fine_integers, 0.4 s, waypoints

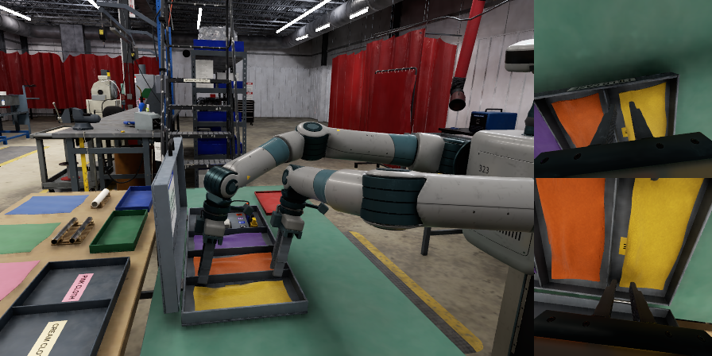R 822 -186 57, 20 0 -98, 0 100 0, 29. L 621 -189 60, 20 0 -98, 0 100 0, 29. Base. Camera 819 674 537, -18 -95 -24, -98 18 2
82183,-18629,5744,-43,29367,45,2950,62145,-18912,6003,19,29373,57,2948,0,0,0

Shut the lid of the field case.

80845,-17976,11216,-180,29702,10,4151,60778,-18209,11473,4,29723,-10,4149,2,-13,3
